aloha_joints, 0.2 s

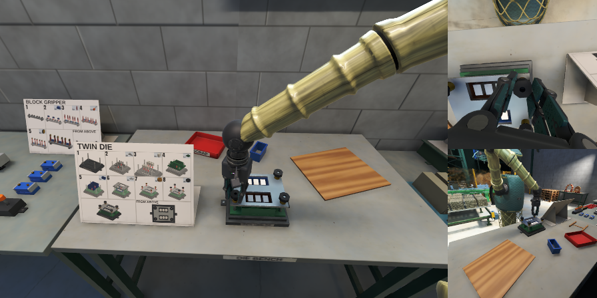R joints 136 22 42 126 -63 -49 99, 560 -47 141, 0 0 -100, 40 92 0, 31. Torso joints 638. Base. Camera 136 -2 659, 79 -1 -62, -1 -100 0
[2.367, 0.387, 0.734, 2.197, -1.107, -0.851, 1.725, 0.27, 0.638, 0.000, 0.000, 0.000]

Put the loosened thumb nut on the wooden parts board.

[2.346, 0.406, 0.758, 2.192, -1.118, -0.881, 1.574, 0.18, 0.638, 0.000, 0.000, 0.000]
